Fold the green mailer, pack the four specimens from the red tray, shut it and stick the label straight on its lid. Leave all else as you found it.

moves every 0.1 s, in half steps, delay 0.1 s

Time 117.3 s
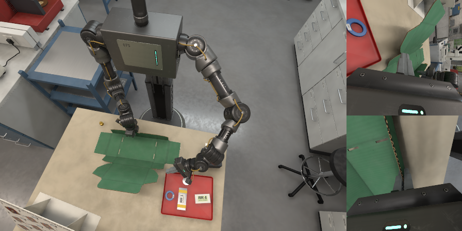C563 R438784357500600498513502599003e405747427 L496753291421560487441433545000e583692350

L516512512519482474500
L516512512519482476500
L516512512519482476500
L516516512519480474500
L516516512519482474500
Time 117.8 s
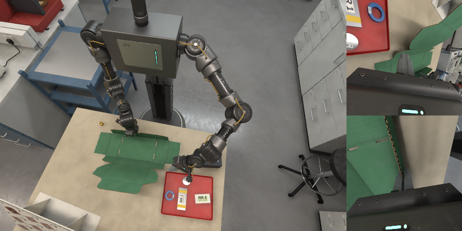C563 R438784357500600498514502599003e405747427 L500756293437576487424441526000e583689349

L511516511517484476500
L495530509512488484500
L474544505
L462554504
L458554503
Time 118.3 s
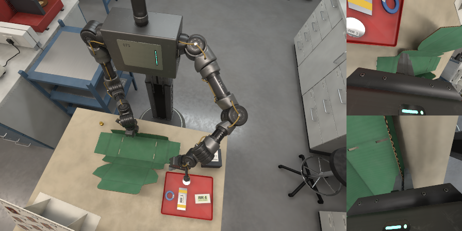C563 R438784357500600498513502599003e405747427 L498763296449585489414450511000e577690345

L458554503
L458552503
L462550500
L466552500
L467552496
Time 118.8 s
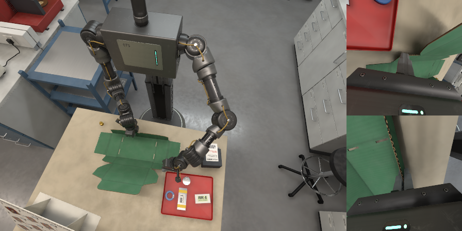C563 R438784357500600498513502599003e405747427 L488777296449585490414450512000e567697344

L469550494
L479532496
L489518505
hold
L493506511
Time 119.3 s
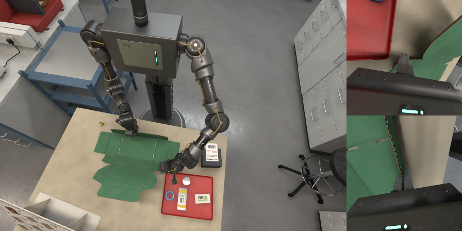C563 R437784358500600499514501599003e406747427 L484784294449585488414450511000e559702343

hold
L493504525
L495500547
L492496567
L483496581
